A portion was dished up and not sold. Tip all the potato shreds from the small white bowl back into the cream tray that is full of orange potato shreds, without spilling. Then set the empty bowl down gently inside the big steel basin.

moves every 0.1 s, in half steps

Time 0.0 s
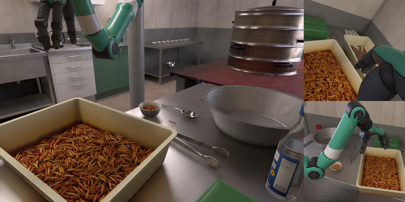C524 R433519393500600500500500400119t521487652i530630654m506630655

hold
R504508503
R512520504501498496500
R523538510501496492500
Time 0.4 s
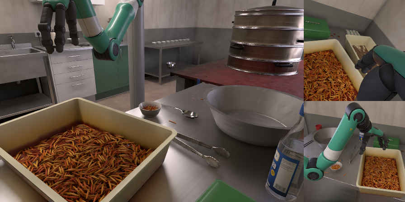C524 R435523394502600500501500400119t521487652i530630654m506630655

R534560517500494490500
R547576524500492488500
R552582530501492484500
R555582535501492482500
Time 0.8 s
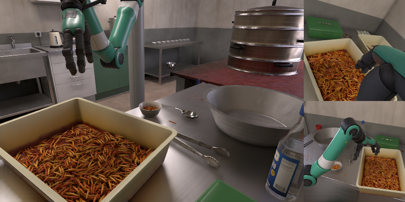C524 R446540400512599500507500400119t521487652i530630654m506630655

R557578539503492482500
R558574544503494482500
R557572547503494480500
R558568554503494480500
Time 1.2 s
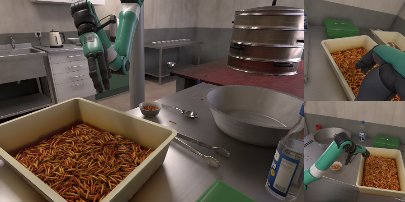C524 R460556410526597503512500401119t521487652i530630654m506630655

R560564558503494480500
R559558562503494478500
R559554564503494478500
R557546564505496481500
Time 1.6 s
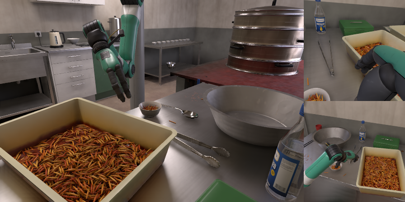C524 R474569424540591506516499401119t521487652i530630654m506630655

R552538559505498481500
R537528546504498485500
R524516530504498490500
R514508516501498494500
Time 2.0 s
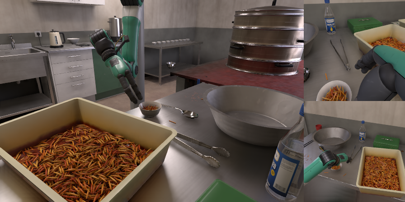C524 R482574433548587509518500402119t521487652i530630654m506630655

hold
hold
R500500498
R508506499
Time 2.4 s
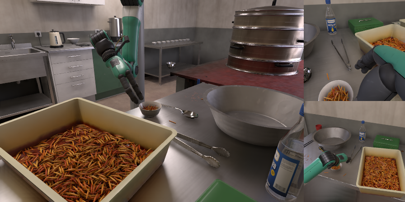C524 R483574433549587509518500402119t521487652i530630654m506630655

R516516501
R530532503
R540548504
R541556507
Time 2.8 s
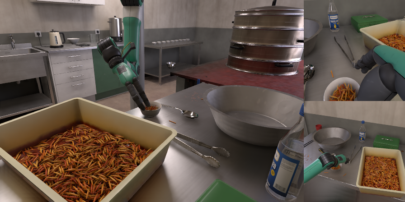C524 R490583434549587509518500402119t521486652i530630654m506630655

R537556508
R527546506
R520534503
R514524502
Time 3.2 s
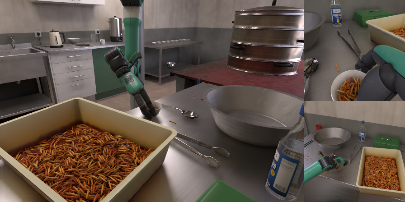C524 R496592435549587509518500402119t521486652i530630654m506630655

R510516502
R504508501
hold
hold
Rt500504501i500495501m500495500
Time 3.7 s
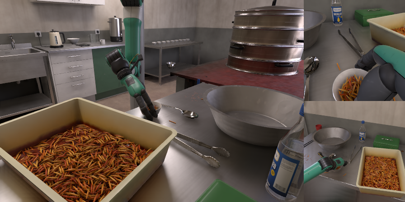C524 R497594435549587509518500402119t521487652i530629654m506630654

hold
Ri500495501m500495500
Rt500506500i500495500m500495500
Rt500506500m500495500
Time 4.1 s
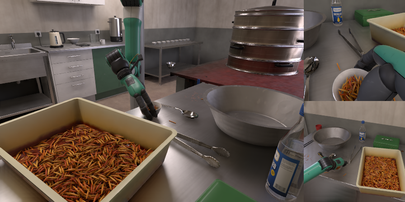C524 R496594435549587509518500402108t522493653i530621655m506623654

Rt500506500i500496500m500495500
Rt500505500i500496500m500495500
Rt500506500i500496500m500495500
Rt500506500i500496500m500495500
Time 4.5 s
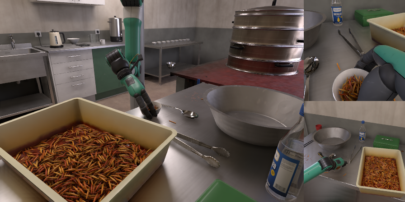C524 R496594435549587509518500402097t522500653i530617655m506618654

Rt500506500i500496500m500495500
Rt500505500i500496500m500495500
Rt500505500i500501500m500495500
Rt499500500m500495500
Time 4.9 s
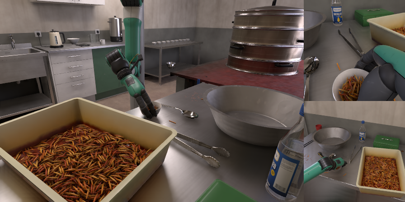C524 R496594435549587509518500402087t522505653i530615655m506611654

Rt500499500m500495500
R500500500m500495500
Rm500495500
Rt500508501i500496501m500499500
Rt500516501i500492501m500498500
Rt501521500i500489501m500496500
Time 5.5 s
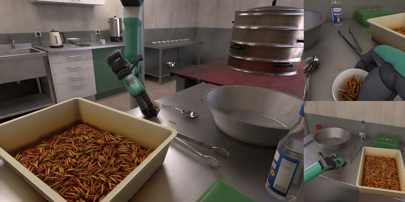C524 R496594435549587509518500402084t522506654i530615655m506608655

Rm500494499
Rt500517499i500489500m500493499
hold
hold
hold
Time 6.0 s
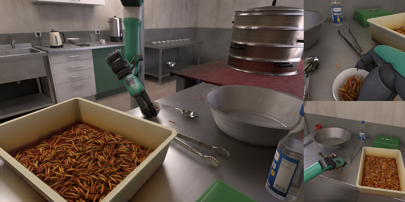C524 R497594435549587509518500402081t521508653i530613654m506607654

R500486500
R498468500
R495442493
R490418486
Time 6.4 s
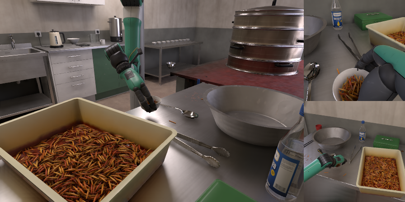C524 R496584434549587509518500402081t521508653i530612654m506607654

R482410475502504500500
R474410461502506500500
R464420446500506500500
R455436436500506500500
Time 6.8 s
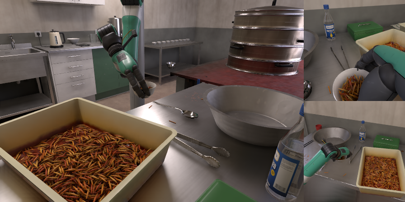C524 R490568426549587507514500401081t521508653i530612654m506607654

R449450427500506500500
R443460422500506500500
R442472420500506500500
R442480418498506500500
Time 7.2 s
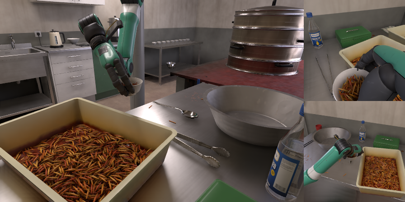C524 R476558407550586506509501400081t521508653i530612654m506607654

R440486416498508502500
R438490415
R440494416498506502500
R440498416498506500500
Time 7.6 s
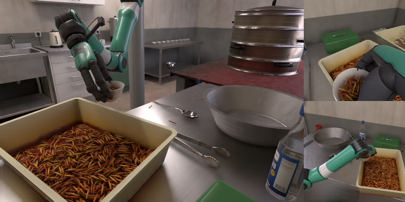C524 R462556388550586504505501400081t521508653i530613654m506607654

R440500416498506502500
R440500416498506502500
R440500416498506502500
R440502416498506502500
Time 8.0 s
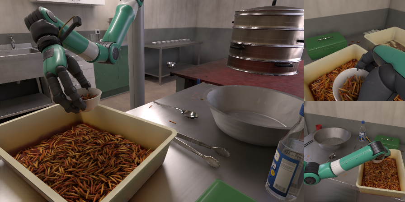C524 R449556369551586503503502400081t521508653i530613654m506607654

R447504427
R457504441496504501500
R472502459
R486502475
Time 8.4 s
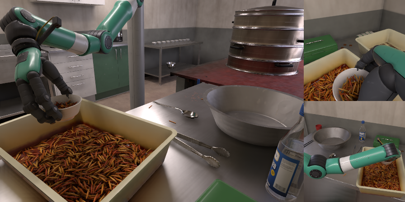C524 R440557358551586501501501400081t521508653i530613654m506607654

R494502489t502516500i499491501
hold
hold
hold
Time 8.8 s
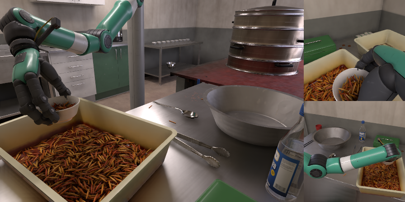C524 R440557357550587500501500400082t522508653i530613655m506607654

R500500500499500506500
R502498498500498510500
R504496499501496518500
R506496499502496527500
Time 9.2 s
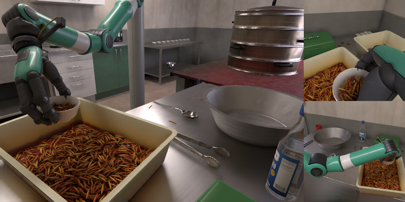C524 R440557357540592502502501400081t522508653i530613655m506607654

R508498501503494533500
R508498501503494535500
R508496499503494535500
R508498499502494537500t500516500m501494499
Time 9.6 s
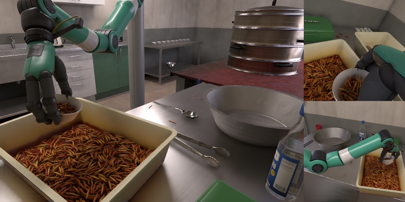C524 R440557357515599505506504400081t522508653i530613655m506607654

R508498499502494537500
R510498500503492535500
R510498500503492535500
R510498502502494537500
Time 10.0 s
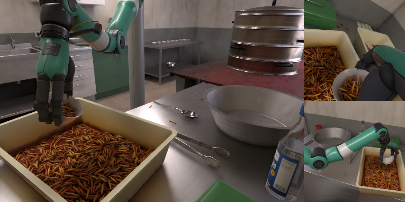C524 R441557357487599507510508401081t522508653i530613655m506607654

R512500502502494537500
R512502500503494535500
R510502502503494535500
R508502501502492537500
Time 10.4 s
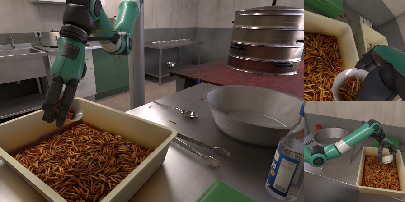C524 R442557357461592508511513401081t522508653i530613655m506607654

R510502502500492536500
R510502502501494535500t499516499
R510504502503494535500
R508506501502494537500
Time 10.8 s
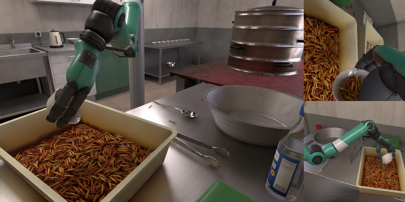C524 R443557357437578506512518402081t521509653i530613655m506607654

R510504502502494537500
R508502501503494535500
R508500501503492535500
R508502501502492537500
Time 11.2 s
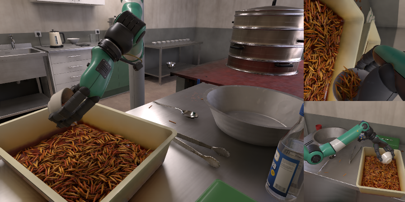C524 R444557357418558504512523403081t521509653i530613655m506607654

R508500501502494537500
R508496501501494535500
R506494503501494535500
R504496503503494535500
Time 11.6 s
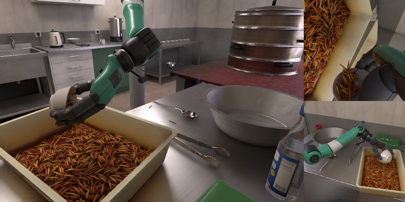C524 R444555358406533501509527404081t521509653i530613655m506607654

R504496501502492537500
R504496501502492537500
R504496503503494535500
R502496502503494535500
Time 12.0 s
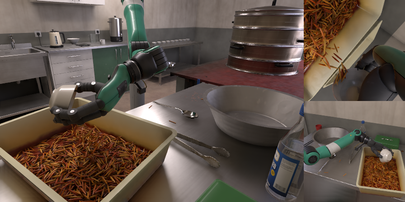C524 R445553358400507496506531405081t521509653i530613655m506607654

R502496502501494531500
R502496500502494527500
R500498500501496518500
R500500502500498512500
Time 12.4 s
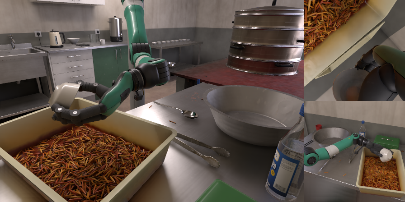C524 R445552358401489493503533406081t521509653i530613655m506607654

hold
hold
hold
hold
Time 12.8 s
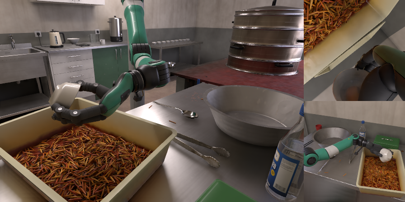C524 R445552358401488492503533406081t521509653i530613655m506607654

R502498500
R512496504500500498500
R525492510501500494500
R548486518500502486500
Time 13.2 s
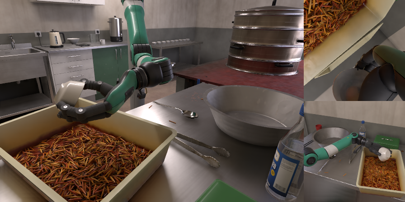C524 R449551360401491493504533406081t521509653i530613655m506607654

R567484523502504476500
R575484526501506470500
R577484528501506466500
R581484529502506464500
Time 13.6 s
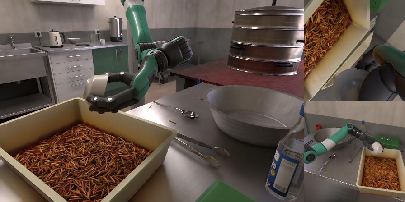C524 R466548365401515496509533406081t521509653i530613655m506607654

R584484529500506464500
R590488532502506464500
R592488535502506464500
R592488535501508466500
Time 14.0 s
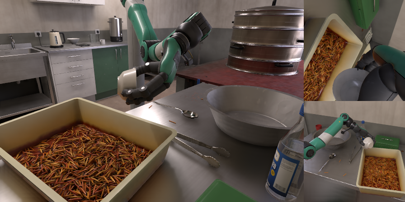C524 R487547373409541499515530406081t521509653i530613655m506607654

R594490535501508466500
R594492533501506466500
R592494535501506466500
R592496535501506466500
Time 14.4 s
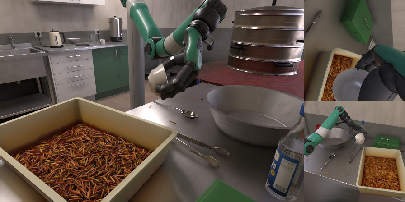C524 R508546380422563502518526405081t521509653i530613655m506607654

R592496535501506466500
R594498535501506466500
R592500535503506466500
R591502537503506466500
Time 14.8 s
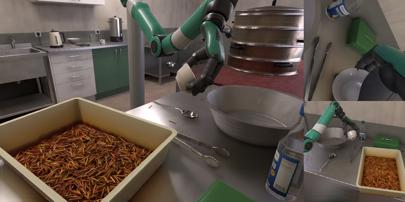C524 R527547387438578505520523405081t521509653i530613655m506607654

R590504534501506466500
R590506534501504466500
R588508534502504464500
R586512534502506464500
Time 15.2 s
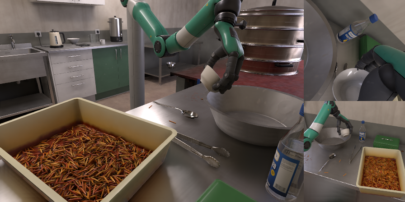C524 R550549396464593508523517404081t521509653i530613655m506607654

R582514531502506464500
R578518530502506462500
R572522530502506462500
R567524527502506464500
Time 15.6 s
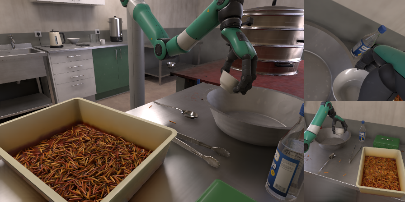C524 R567553402487599509522512403081t521509653i530613655m506607654

R563528526502506464500
R557530523500504462500
R551532522500504462500
R546536519502506464500
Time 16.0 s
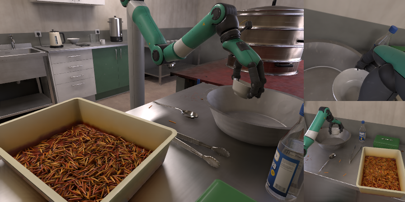C524 R583560408518598510521506402081t521509653i530613655m506607654

R542540517502506464500
R536546516502506462500
R534552515502506464500
R534570515500504472500
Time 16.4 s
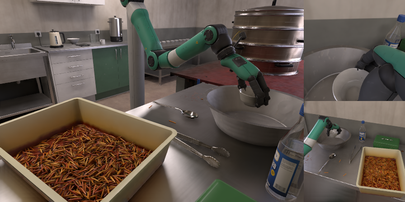C524 R591569411541591510519502402081t521509653i530613655m506607654

R532586515499502480500
R521586509
R512576504
R504556501500502498500
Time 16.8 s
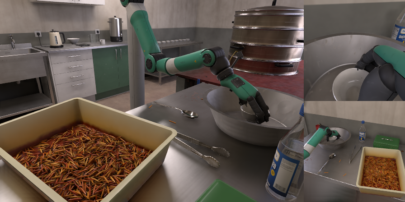C524 R597588413549587509518500402081t521509653i530613655m506607654

R500538500
R498522500t501516500i499490501
R500512500
R500508500
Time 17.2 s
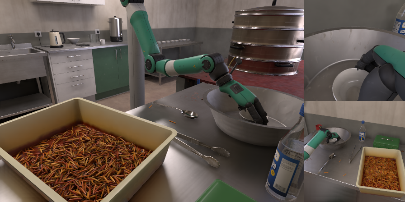C524 R597593413549587509518500402081t521509653i530613655m506607654

R500506500
hold
R498504502
hold
hold
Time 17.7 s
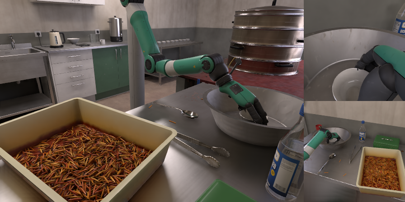C524 R597593413549587509518500402081t521508653i530613655m506607654

R500500500500500500500
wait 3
Rt501514500i499491501m501495500
Rt500506500i499496500m500498500
Rt500499500i500501500m500501500
Rt500499500
Rt500498500i500502500m500502500
Rt500498500i500502500m500502500
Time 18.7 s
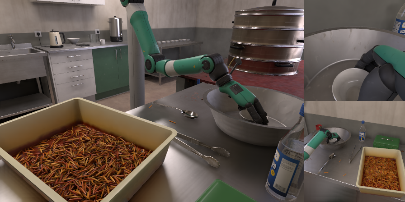C524 R597593413549587509518500402085t521506653i530615655m506608654

Rt500495500i500504500m500505500
Rt500489500i500510500m500511500
Rt500486500m500516500
Rt500488500m500513500
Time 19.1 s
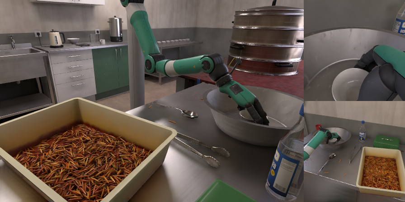C524 R597593413549587509518500402107t521495653i530625654m506620655

Ri500504499m500508500
Ri500502500
Ri499500500m500501500
R498492500i500498501
